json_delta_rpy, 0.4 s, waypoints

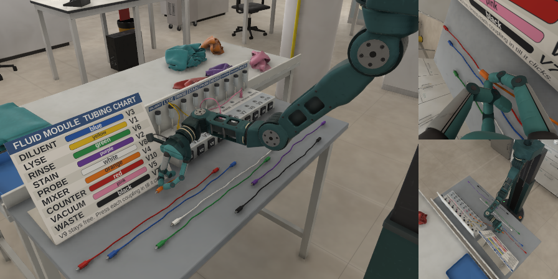R 504 293 937, -9 63 -77, 12 -76 -64, 16, tips 0 30 105, 8 5 149, -8 5 149. Base. Camera -168 782 1625, 59 -60 -54, -72 -69 0

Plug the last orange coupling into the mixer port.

{"arm": {"position": {"x": 4.6, "y": -4.1, "z": 45.6}, "rotation": {"roll": -0.7, "pitch": -1.4, "yaw": 0.0}, "grip": 0.00, "thumb": {"thumb_x": 0.0, "thumb_y": -0.1, "thumb_z": 0.1}, "index": {"index_x": -10.3, "index_y": -5.2, "index_z": -6.2}, "middle": {"middle_x": 11.1, "middle_y": -6.0, "middle_z": -6.7}}}
